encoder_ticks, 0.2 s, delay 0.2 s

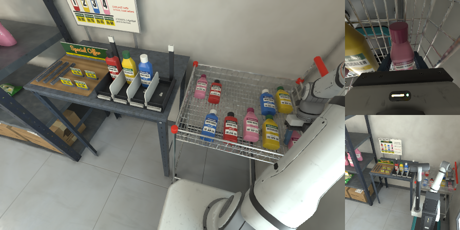R joints 26 30 110 -21 57 -15, 431 -254 822, -36 -16 -92, 9 -99 14, 59. Torso joints 389. Base. Camera -4 170 1413, 59 16 -79, 27 -96 0
2340,2391,3297,1808,2700,1878,59,389,0,0,2048

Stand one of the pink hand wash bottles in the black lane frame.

2338,2371,3295,1814,2721,1870,48,389,0,0,2048
